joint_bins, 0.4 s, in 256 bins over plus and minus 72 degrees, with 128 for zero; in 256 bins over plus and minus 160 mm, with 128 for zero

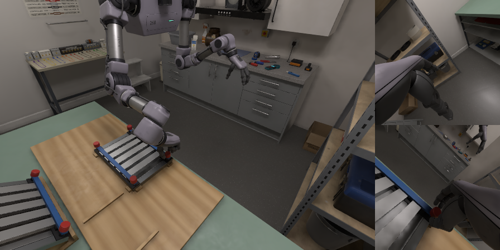R joints 18 22 77 58 -102 -98, 442 -336 69, 0 1 -100, -16 99 1, 32, tips 15 23 124, 23 70 125, 5 70 125, -11 40 66, -27 38 59. L joints -5 -4 131 -3 -89 -2, 410 260 214, 0 0 -100, -100 0 0, 96, tips 15 12 123, 26 -105 124, 5 -106 125, -16 -106 122, -40 -102 103. Torso joints 655. Base. Camera 870 -701 634, -53 61 -60, 75 66 2

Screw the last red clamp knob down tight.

128 128 127 128 128 128 83 128 128 128 128 128 128 128 128 128 128 128 128 128 128 128 128 128 128 128 128 128 255 128 128 128 128 128 128 128 128 128 128 128 128 128 128 128 128 128 128 128
